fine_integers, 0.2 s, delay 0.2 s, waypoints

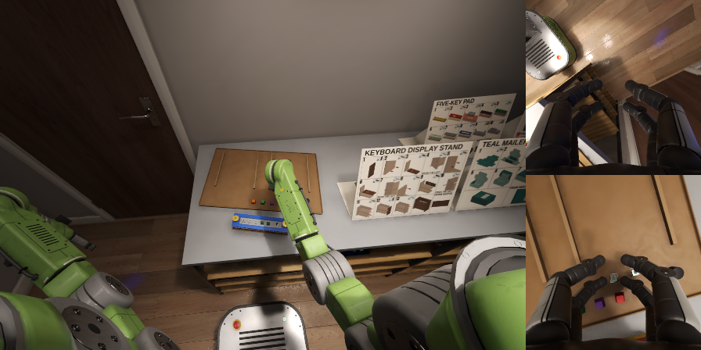R 583 -140 47, 37 -18 -91, -42 -91 0, 21, tips 18 -18 146, 18 18 146, -18 18 147, -18 -18 146. L 363 535 139, 0 0 -100, 54 84 0, 31, tips 18 23 147, 18 -23 147, -18 -24 146, -18 23 146. Base. Head -6 52. Camera 107 -5 767, 61 -6 -79, -10 -100 0
58288,-13952,4750,29130,-6480,6192,2072,1819,-1834,14623,1842,1838,14637,-1842,1767,14661,-1843,-1766,14627,36292,53481,13871,8774,30162,18,3080,1845,2337,14670,1842,-2343,14696,-1842,-2362,14639,-1842,2299,14623,0,0,0,-964,9086

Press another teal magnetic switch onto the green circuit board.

58313,-13965,2600,29100,-6701,6134,2075,1819,-1911,14673,1842,1822,14620,-1842,1774,14656,-1842,-1697,14695,36300,53454,13891,8710,30212,38,3172,1909,2340,14664,1842,-2326,14696,-1842,-2373,14633,-1842,2331,14632,37,25,-7,-1094,9055
